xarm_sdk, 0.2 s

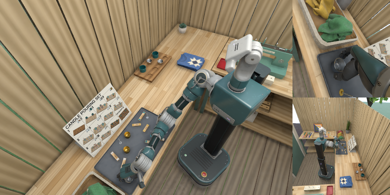R 674 -124 44, 0 1 -100, 84 -54 -1, 65, tips 15 7 125, 24 87 126, 6 87 126, -10 40 66, -21 39 59. Base. Camera 707 204 1187, -34 -51 -79, -78 62 -6
arm.set_servo_cartesian([674.5, -123.6, 43.9, -179.6, -0.6, 57.5])
arm.set_gripper_position(575)
arm.move_thumb(15.0, 7.1, 124.5)
arm.move_index(24.1, 87.1, 125.7)
arm.move_middle(6.4, 87.1, 125.7)
arm.move_ring(-10.0, 40.4, 65.7)
arm.move_little(-21.1, 39.4, 59.4)
base.move(0.0, 0.0, 0.0)

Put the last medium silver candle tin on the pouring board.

arm.set_servo_cartesian([674.0, -124.1, 39.0, -179.7, -0.6, 57.5])
arm.set_gripper_position(578)
arm.move_thumb(15.1, 7.0, 124.5)
arm.move_index(24.1, 87.3, 125.7)
arm.move_middle(6.4, 87.3, 125.7)
arm.move_ring(-10.1, 40.3, 65.7)
arm.move_little(-20.8, 39.5, 59.5)
